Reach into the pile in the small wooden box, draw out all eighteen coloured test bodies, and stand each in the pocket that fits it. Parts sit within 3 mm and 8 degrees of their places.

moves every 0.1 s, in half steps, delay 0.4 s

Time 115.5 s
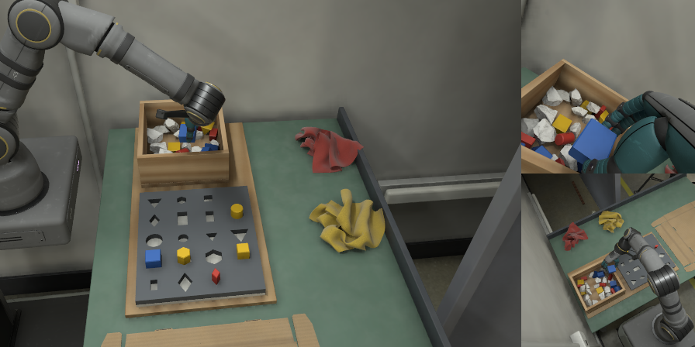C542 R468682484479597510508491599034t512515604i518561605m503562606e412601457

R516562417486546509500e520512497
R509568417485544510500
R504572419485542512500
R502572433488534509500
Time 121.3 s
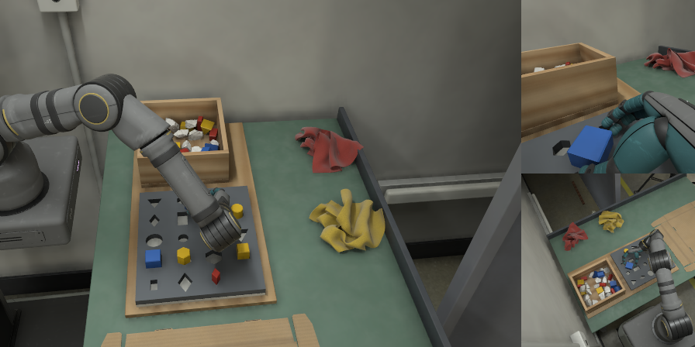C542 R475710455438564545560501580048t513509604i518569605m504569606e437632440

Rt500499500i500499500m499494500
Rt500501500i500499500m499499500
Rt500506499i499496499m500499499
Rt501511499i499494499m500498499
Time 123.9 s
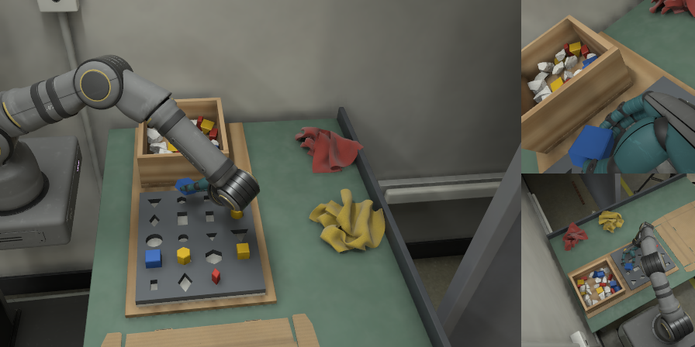C542 R470699459414543528549553569035t512515604i518562605m504562605e436628450

R494494502460512524500
R494494502459512522500
R496496500458512520500
R496496500458514518500
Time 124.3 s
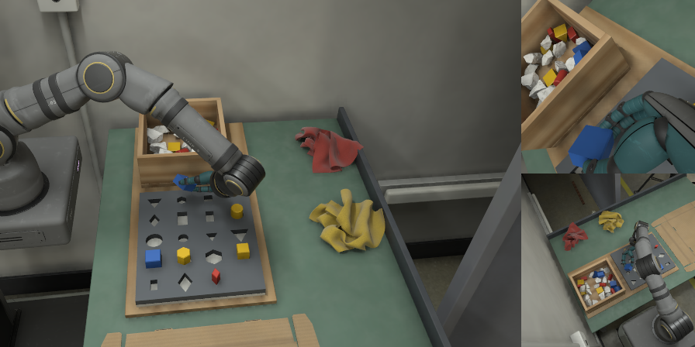C542 R469698460410535524543573554035t512515604i518562605m504562605e435628455

R496498500457514516500
R496498500456514514500
R496498500456514512500
R497498499457514512500
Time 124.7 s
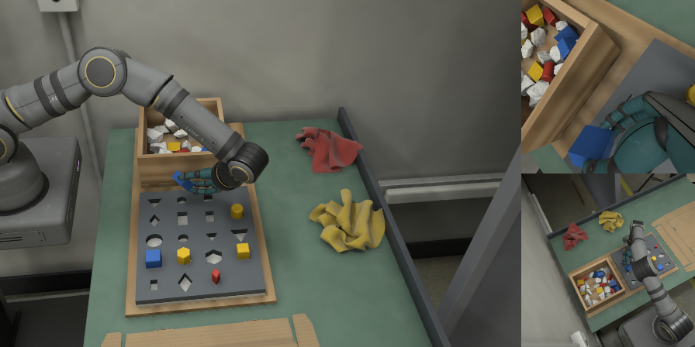C542 R468697460407529523536587533035t512515604i518562605m504562605e435628460

R499498498469512508500
hold
hold
hold
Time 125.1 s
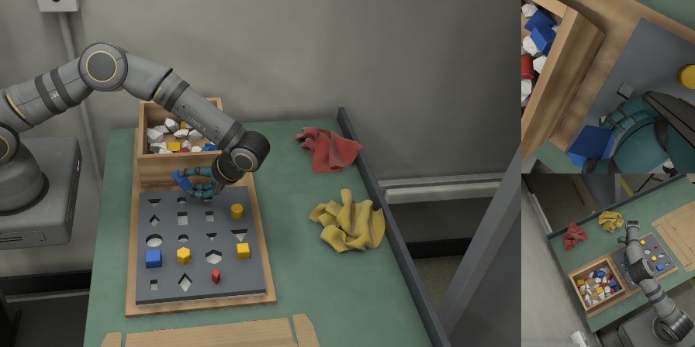C542 R468697460407528524531594512035t512515604i518562605m504562605e434629464

R500500500498500501500
hold
hold
R499498496485504501500
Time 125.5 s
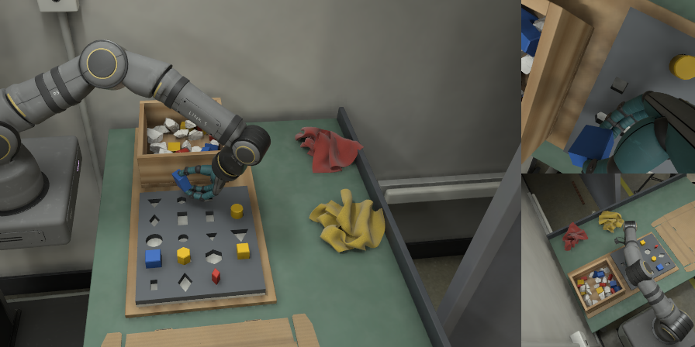C542 R468697460407528525528596498035t512515604i518562605m504562605e433629466

R496498495474510504500
R495498493462514506500
R495500493457516505500e491510533
R495502491455516504500
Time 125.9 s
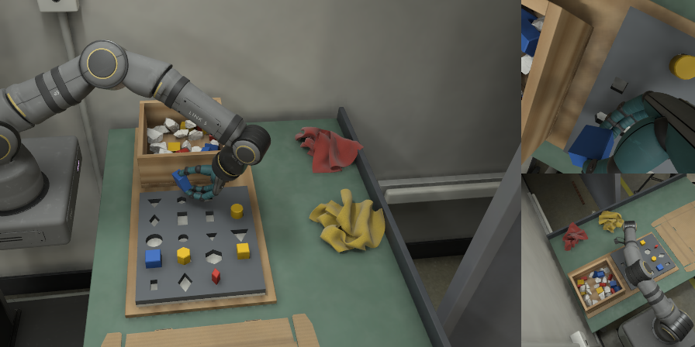C542 R468697460407528525528596497035t512515604i518562605m504562605e433629467

R495502491454518502500
R494502489453518501500
R496504489452516499500
R496504489454516496500
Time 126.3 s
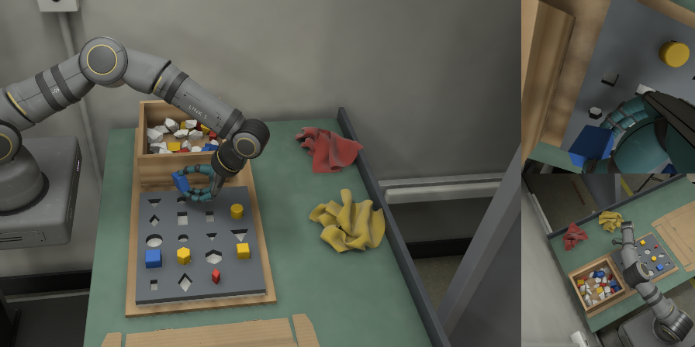C542 R467697459408530526525594477035t512515604i518562605m504562605e432630470

R498502488454516496500t502508499m500497500
R496502489453516494500
R495502487454516492500
R495502487453514490500
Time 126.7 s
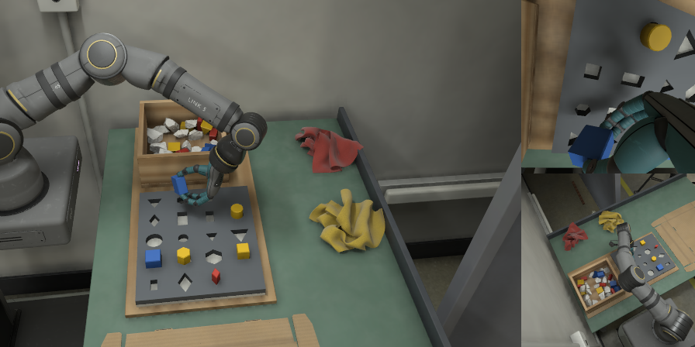C542 R466698458411537526521585452035t512515604i518562605m504562605e430631475

R495500487455514489500
R497500486455514487500e480520537
R498500484454512485500
R500500483455512483500
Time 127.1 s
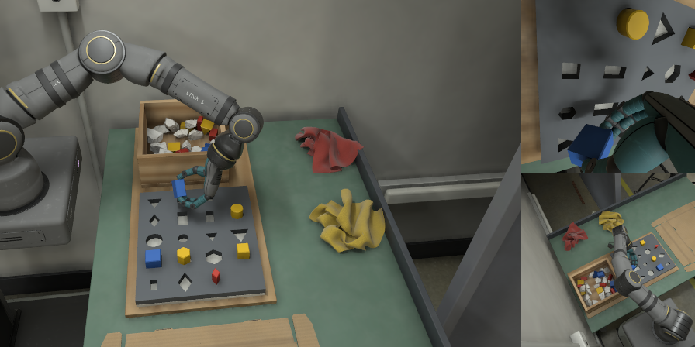C542 R466699456414546523518570431035t514515604i518562605m504562606e428632480

R501498485455512483500t499509498
R503498484457510482500
R503496486458510479500
R505496485457508478500
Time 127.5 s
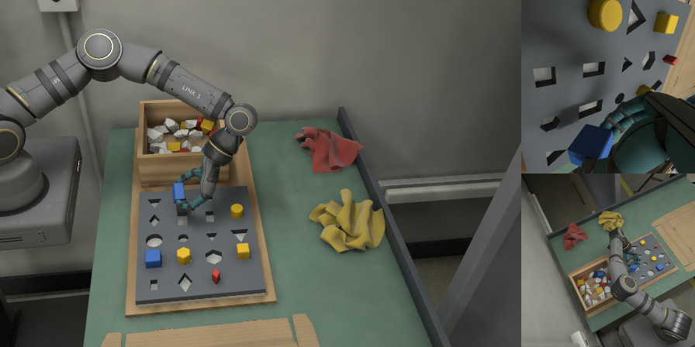C542 R466700454419557517517550415035t514515604i518562605m504562606e425635485

R506496487459508475500
R506500487463506475500
R504508488468506478500
R503516490477504485500
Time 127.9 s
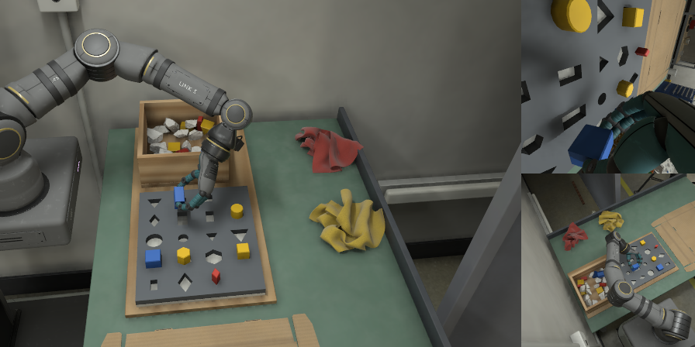C542 R466700451426567507515527405034t513515604i518562605m504562606e422638490

R502522493
R500518496
R501512497
hold
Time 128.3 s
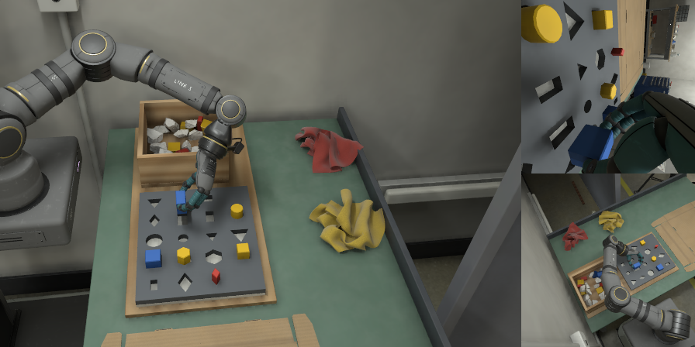C542 R467700449435576497514508401034t513515604i518562605m504562606e419641495

hold
hold
hold
R499502498
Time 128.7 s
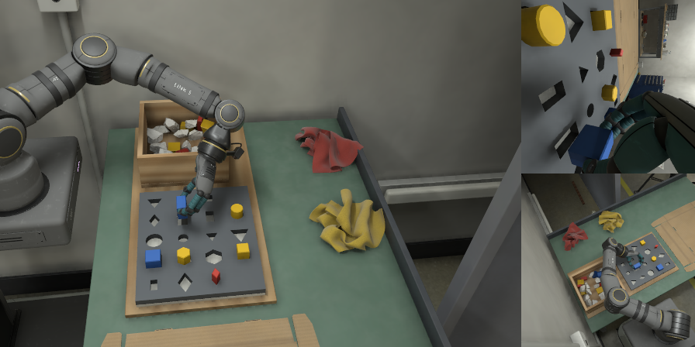C542 R468703448437578493513502401034t513515604i518562605m504562606e418643496

R501506497
R501512497
R501514497
R501514497
R501512497
hold
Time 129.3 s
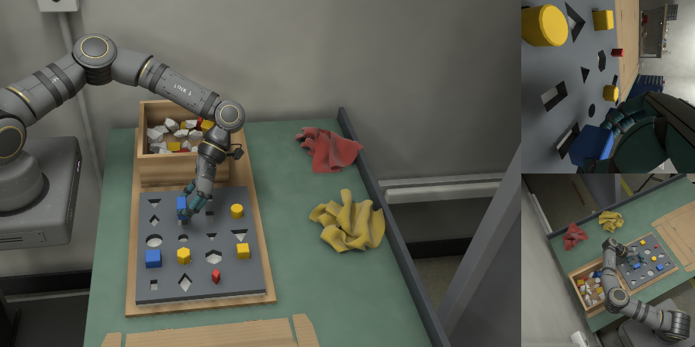C542 R468704448437577493513502401034t513515604i518562605m504562606e418644496

hold
hold
hold
R499500498
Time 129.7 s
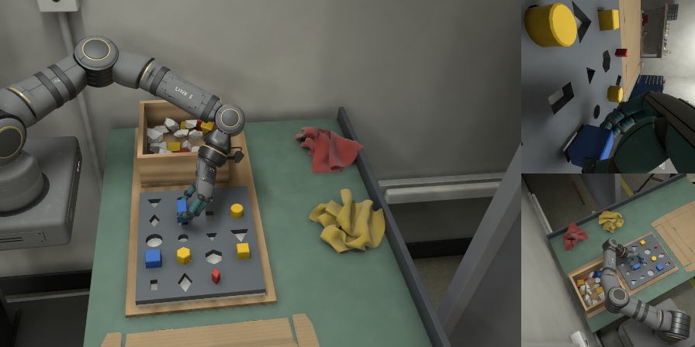C542 R468706448437577493513502401034t513515604i518562605m504562606e419645496

R497500499499502498500
R497502499
R499506498
R499508498
R499512498
R499512498
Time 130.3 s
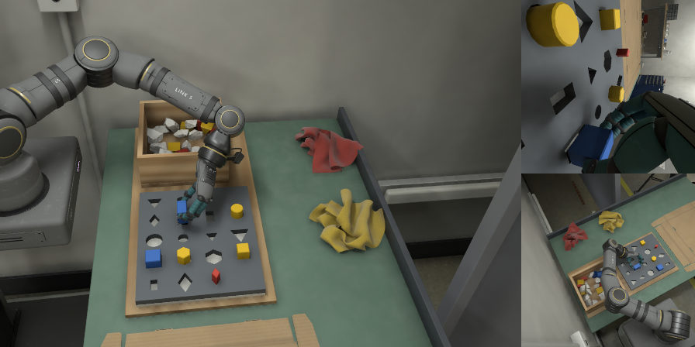C542 R468707448437578493513501401034t513515604i518562605m504562606e419645496

R499512498
R500510500e501514504
R500508500
hold
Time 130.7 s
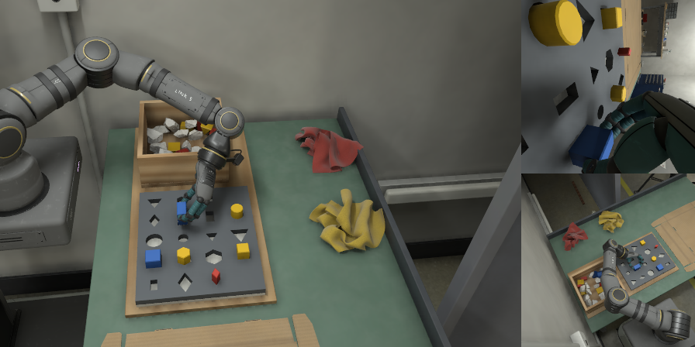C542 R468708448438578493512501401034t513515604i518562605m504562606e419646496

hold
hold
R502500499t501508500
hold
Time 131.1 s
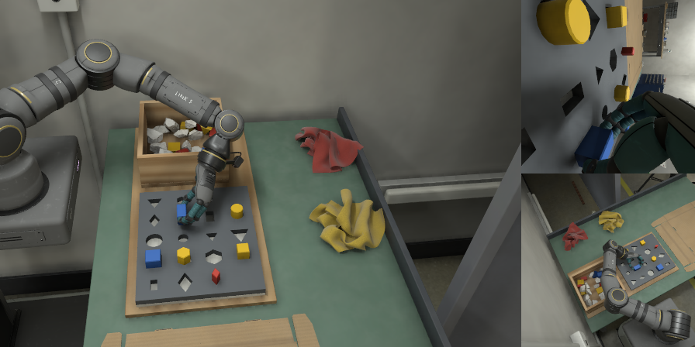C542 R467710448438578493512501401034t513515604i518562605m504562606e419647496

hold
Rt500506499i499496500
Rt500502500i500499500m500499500
Rt500499500i500501500m500501500
Rt500499500m500502500
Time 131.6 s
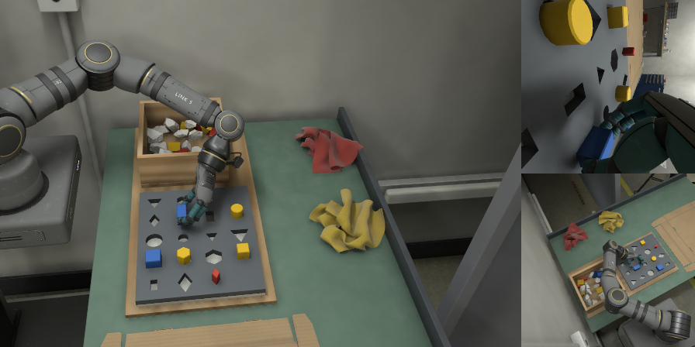C542 R468710448438578493512501401035t513515605i518562605m504562606e419648496

Rt500498500i500502500m500502500
Rt500497500i500502500m500503500
Rt500495500i500505500m500506500
Rt500496500i500505500
hold
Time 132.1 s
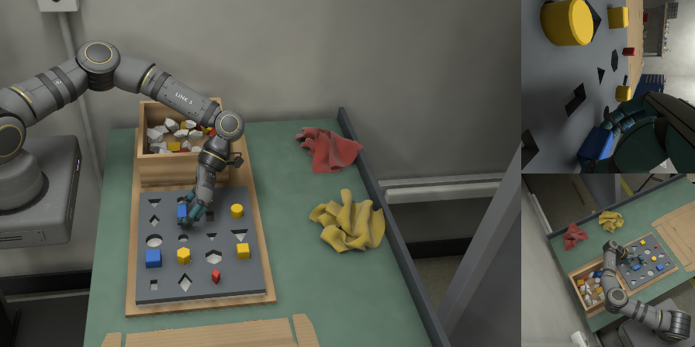C542 R468710448438578493512501401038t513513605i518563605m504564606e419648496

Rt500499500
hold
hold
R501490497
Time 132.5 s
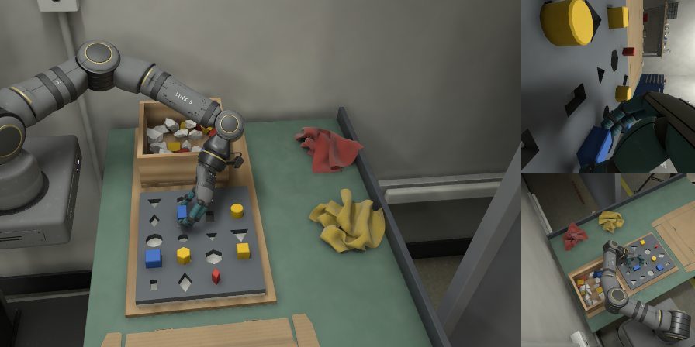C542 R468710448438578493512501401047t513509605i518568605m504569606e419648496

R506478498
R508464499503500501500
R509456501507498502500
R505456507520496501500
R500462511528494500500
R498474511526496501500
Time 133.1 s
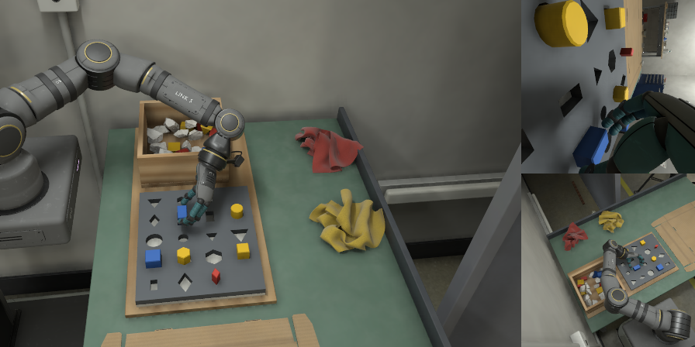C542 R468708448438578493512501401048t513509605i518569605m504570606e419647496

hold
R499494503
hold
hold
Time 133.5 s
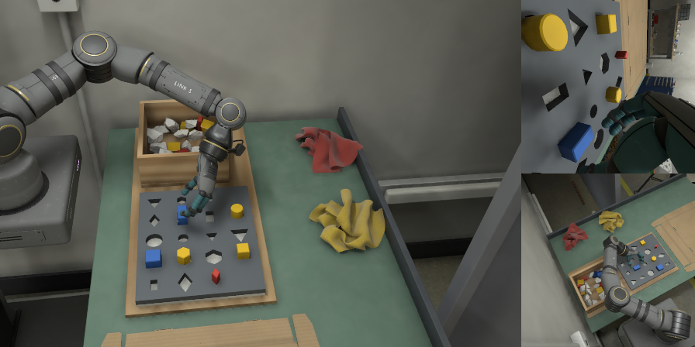C542 R469702449437578499514511402048t513509605i518569605m504570606e419642495

R498490507515496501500t500502500i500499500m500498500
R495482515530494499500t500503500i500498500
R491474521543492501500t500507499i500495500m500497499
R487470522548492501500t500500499i500499500m500499500
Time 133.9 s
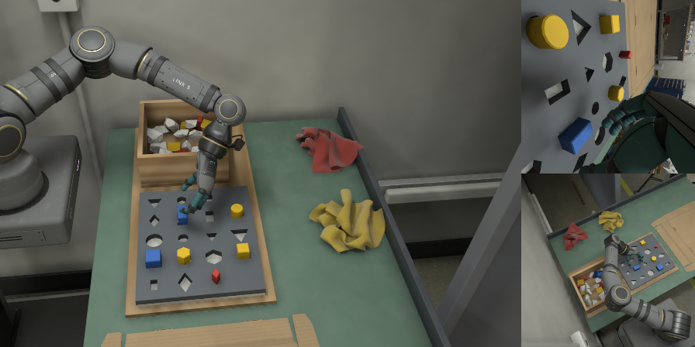C542 R468701450437578503515516402048t513509605i518569605m504570606e419639494

R490470523548490501500t500499500
R490470523548488501500t500498500
R490474523545486500500
R490474525545482500500
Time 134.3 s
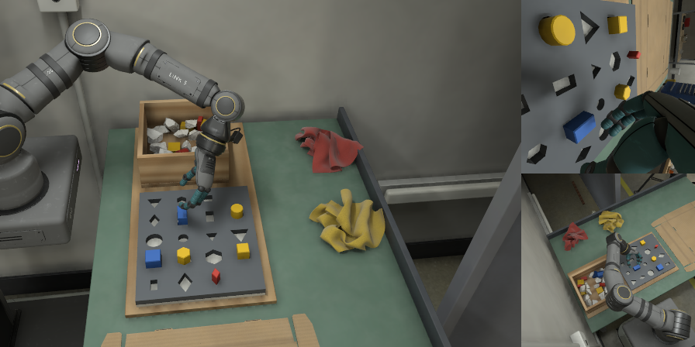C542 R467698453437577512518530406042t513513604i518566605m504568605e418634493

R490476525542478499500e486458475
R491478527542476497500
R492480529542476497500
R492480529544474496500
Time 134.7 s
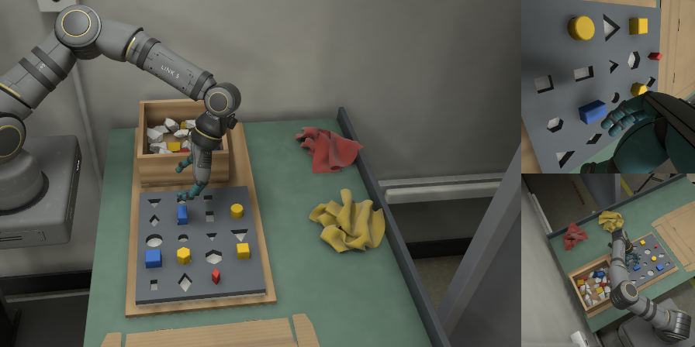C542 R466694457435571527523552418044t513511604i518567605m504568606e416624489

R492480529541474495500
R489482528538472494500
R490482530538470492500
R488484530537468490500
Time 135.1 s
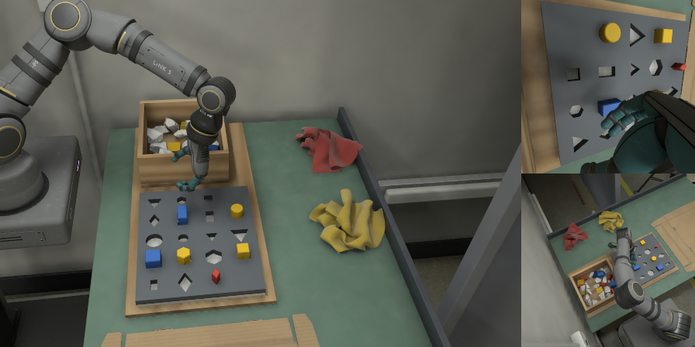C542 R464690462432565534533568435044t513511604i518567605m504568606e414618485

R490484530536466488500
R492484529534466489500
R490484530532466488500
R490484531531466486500
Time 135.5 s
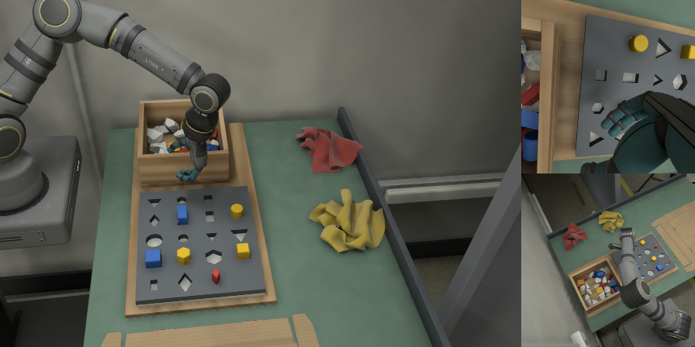C542 R462687466429560536544578456044t513511604i518567605m504568606e412612480

R490486531529464485500e483480483
R492486529529464485500
R491488527529464485500
R491486527528462483500
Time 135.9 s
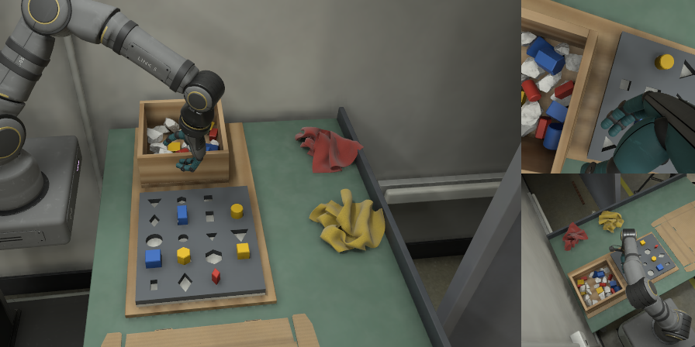C542 R461685470426558534553581477044t513511604i518567605m504568606e409607476

R493488526525462482500
R494490528523462481500
R494492530523462481500
R494492528521464481500
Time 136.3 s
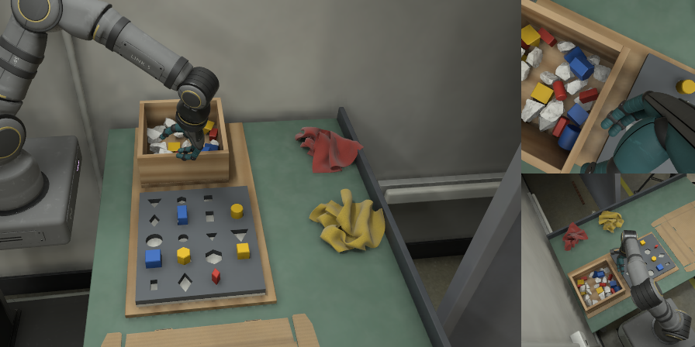C542 R459683476425560528563578504044t513511604i518567605m504568606e406604473

R494494519516472485500
hold
hold
hold
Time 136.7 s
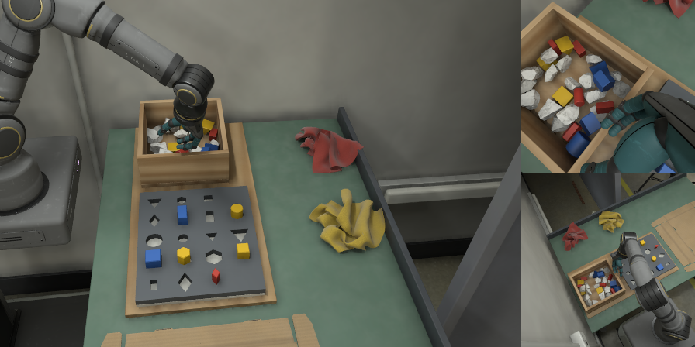C542 R458682480426564520567569526044t513511604i518567605m504568606e404601470

hold
hold
R498498507506490493500
R497498516510478488500
